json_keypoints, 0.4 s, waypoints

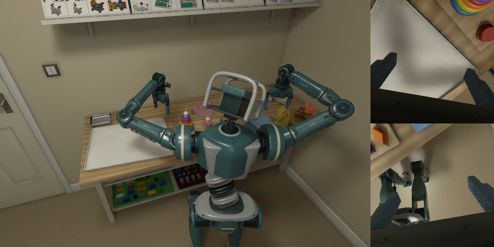R 285 -304 289, 0 0 -100, 0 -100 0, 110. L 391 357 206, 0 0 -100, -72 -70 0, 110. Base. Camera -729 186 909, 81 2 -59, 1 -100 -1
{"right": {"points": [285.2, -303.6, 409.0, 285.3, -238.5, 289.1, 285.1, -368.5, 289.0]}, "left": {"points": [390.6, 357.1, 325.8, 344.2, 311.6, 205.8, 437.0, 402.3, 205.7]}, "base": [0.0, 0.0, 0.000]}

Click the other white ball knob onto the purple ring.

{"right": {"points": [284.6, -303.0, 409.3, 284.8, -238.1, 289.3, 284.7, -368.1, 289.4]}, "left": {"points": [371.4, 408.6, 323.8, 325.1, 363.8, 203.5, 418.7, 453.6, 204.0]}, "base": [0.1, -0.2, 0.000]}
